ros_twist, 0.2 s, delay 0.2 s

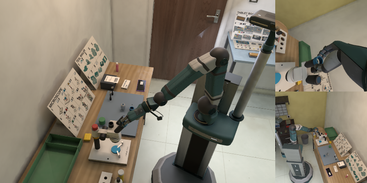R 425 -341 327, 15 -55 -82, 90 -28 34, 26, tips 15 26 124, 24 67 125, 7 67 125. Base. Camera 1155 125 1321, -66 -36 -66, -51 86 4

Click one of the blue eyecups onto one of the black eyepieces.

twist: {linear: {x: 0.001, y: -0.001, z: 0.001}, angular: {x: 0.00, y: -0.02, z: 0.00}}
gripper: {position: 0.012}
thumb: {thumb_x: 0.000, thumb_y: 0.000, thumb_z: 0.000}
index: {index_x: 0.000, index_y: 0.000, index_z: 0.000}
middle: {middle_x: 0.000, middle_y: 0.000, middle_z: 0.000}
cmd_vel: {linear: {x: 0.000, y: 0.000}, angular: {z: 0.00}}
